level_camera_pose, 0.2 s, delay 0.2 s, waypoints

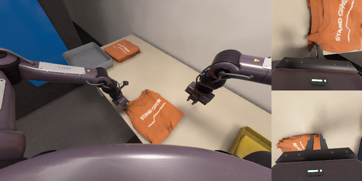R 317 491 271, 11 99 9, 64 0 -77, 20. L -62 593 286, 37 92 -12, 60 -34 -72, 2. Base. Head 0 55. Camera 651, 0 82 57, 100 0 0
R579623318511599509564500423020 L484648321537592488560466428002 B500500500 E500500

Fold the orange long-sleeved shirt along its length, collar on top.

L485647321537592488560466428002
